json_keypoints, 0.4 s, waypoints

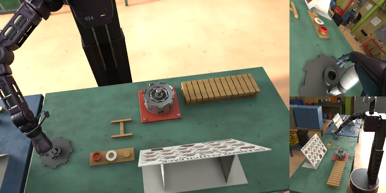R 527 -340 33, 0 1 -100, 94 35 0, 61, tips 12 2 104, 20 76 106, 5 76 105, -9 34 55, -18 32 50. Base. Camera 987 17 912, -57 11 -81, 27 96 -6
{"arm": {"points": [526.7, -340.9, 153.3, 488.7, -354.6, 33.2, 564.8, -325.8, 33.5], "thumb": [12.4, 2.1, 104.2], "index": [20.3, 76.3, 105.6], "middle": [5.3, 75.9, 105.3], "ring": [-8.7, 34.0, 55.5], "little": [-17.7, 32.4, 49.9]}, "base": [0.0, 0.0, 0.000]}

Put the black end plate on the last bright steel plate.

{"arm": {"points": [525.6, -339.9, 135.5, 487.8, -354.4, 15.5, 563.8, -325.8, 15.6], "thumb": [12.5, 2.2, 104.2], "index": [20.2, 75.9, 105.4], "middle": [5.3, 75.5, 105.2], "ring": [-8.7, 34.1, 54.7], "little": [-17.4, 32.3, 49.9]}, "base": [0.0, -0.1, 0.000]}
